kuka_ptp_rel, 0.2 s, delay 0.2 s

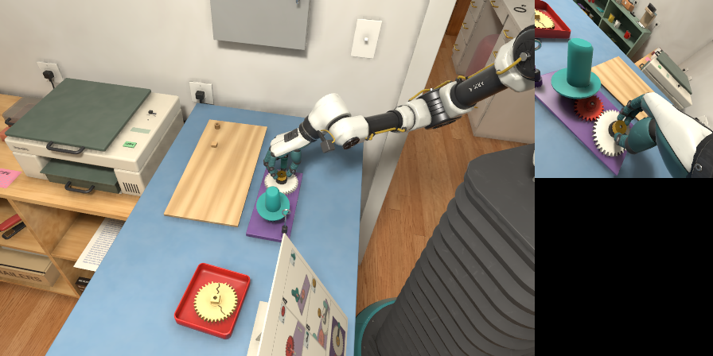R joints -7 37 109 19 -63 31, 429 -414 56, 4 0 -100, 96 -27 4, 21, tips 15 29 124, 24 66 126, 6 65 125, -10 42 56, -22 42 51. Torso joints 441. Base. Camera 700 273 783, -22 -67 -71, -95 30 2

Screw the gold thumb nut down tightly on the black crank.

PTP_REL {A1 6.25, A2 -7.26, A3 -6.37, A4 -13.64, A5 -9.57, A6 13.10}
GRIP(5.9)
